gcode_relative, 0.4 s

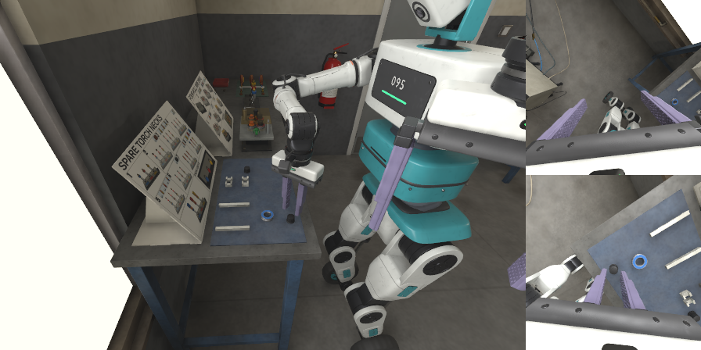R 378 32 56, 0 -1 -100, 71 -70 0, 32. L 306 378 323, 0 0 -100, 76 -65 0, 128. Base. Camera 532 523 542, -11 -80 -59, -99 13 1

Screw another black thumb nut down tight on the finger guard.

T1 G91 G1 X0.0 Y0.7 Z-28.1
